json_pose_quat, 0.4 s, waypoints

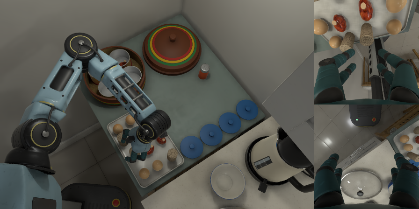R 348 16 1098, 0 0 -100, 0 100 0, 112, tips 19 -66 131, 19 66 131, -19 66 131, -19 -66 131. L 273 291 984, -40 -14 -91, 34 -94 0, 47, tips 18 32 131, 19 -32 131, -19 -32 131, -19 32 131. Base. Camera 382 92 1898, -3 38 -93, 100 8 0
{"right": {"position": [0.348, 0.016, 1.098], "rotation": [0.001, 0.000, -1.000, 0.001], "gripper": 0.112, "thumb": [0.019, -0.066, 0.131], "index": [0.019, 0.066, 0.131], "middle": [-0.019, 0.066, 0.131], "ring": [-0.019, -0.066, 0.131]}, "left": {"position": [0.273, 0.291, 0.984], "rotation": [0.037, 0.962, 0.169, -0.212], "gripper": 0.047, "thumb": [0.018, 0.032, 0.131], "index": [0.019, -0.032, 0.131], "middle": [-0.019, -0.032, 0.131], "ring": [-0.019, 0.032, 0.131]}, "base": [0.000, 0.000, 0.000]}

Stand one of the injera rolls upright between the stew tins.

{"right": {"rotation": [0.000, 0.000, -1.000, 0.000]}, "left": {"position": [0.265, 0.288, 0.938], "rotation": [0.037, 0.963, 0.164, -0.212], "gripper": 0.048}}
